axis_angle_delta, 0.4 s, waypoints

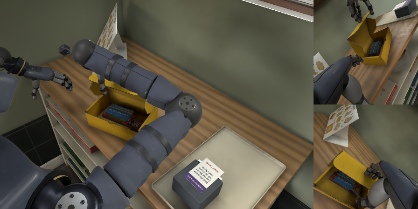R 501 -6 1121, 5 -1 -100, 100 1 5, 63, tips 15 8 124, 21 85 125, 4 87 125, -13 86 121, -28 90 109. L 449 247 1024, 12 -13 -98, -63 76 -18, 96, tips 15 24 116, 22 -118 116, 4 -119 118, -12 -119 114, -28 -114 95. Base. Camera -72 -450 1653, 69 31 -66, 44 -90 3

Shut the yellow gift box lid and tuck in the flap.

right position: -0.1 0.0 -0.3; rotation: -0.02 1.00 0.06 0.7; gripper: 6.0; thumb: 0.0 0.0 0.0; index: 0.0 0.1 0.0; middle: 0.1 -0.7 0.0; ring: 0.0 0.0 0.0; little: 0.0 0.0 0.0
left position: 3.6 -2.1 -1.5; rotation: -0.74 -0.48 -0.48 12.0; index: 0.0 0.0 0.0; middle: 0.0 0.0 0.1; ring: 0.0 -0.1 0.0; little: 0.0 -0.1 -0.2
base: 0.0 0.0 0.0
